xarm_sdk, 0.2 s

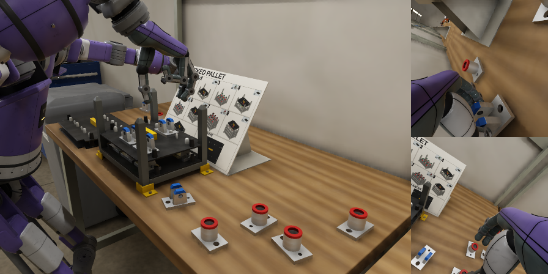R 399 -371 306, -1 -1 -100, 96 29 -1, 54, tips 15 12 125, 24 81 126, 6 81 126, -10 40 66. L 577 495 40, 42 15 -89, -33 95 1, 34, tips 15 -23 124, 24 -72 125, 6 -72 125, -10 -41 59. Base. Camera 380 -977 451, 15 92 -36, 99 -16 0
right.set_servo_cartesian([399.4, -370.9, 305.9, -179.5, 0.2, 107.1])
right.set_gripper_position(480)
right.move_thumb(14.8, 12.1, 124.6)
right.move_index(24.1, 81.3, 125.7)
right.move_middle(6.1, 81.5, 125.8)
right.move_ring(-9.8, 40.4, 65.5)
left.set_servo_cartesian([577.0, 494.6, 40.0, 179.5, 26.9, -161.2])
left.set_gripper_position(298)
left.move_thumb(15.3, -23.0, 124.2)
left.move_index(24.1, -71.6, 125.3)
left.move_middle(6.5, -71.7, 124.7)
left.move_ring(-9.8, -40.7, 59.4)
base.move(0.0, 0.0, 0.0)

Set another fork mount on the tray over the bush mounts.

right.set_servo_cartesian([399.0, -371.1, 306.1, -179.5, 0.2, 107.1])
right.set_gripper_position(478)
right.move_thumb(14.7, 12.4, 124.6)
right.move_middle(6.1, 82.3, 125.7)
right.move_ring(-9.8, 40.6, 65.7)
left.set_servo_cartesian([576.6, 493.0, 84.0, 179.5, 26.9, -157.7])
left.set_gripper_position(166)
left.move_thumb(18.3, -60.0, 109.2)
left.move_index(21.1, -51.6, 119.3)
left.move_middle(5.5, -52.7, 117.7)
left.move_ring(-9.8, -41.7, 56.4)
base.move(-0.1, -0.1, 0.0)
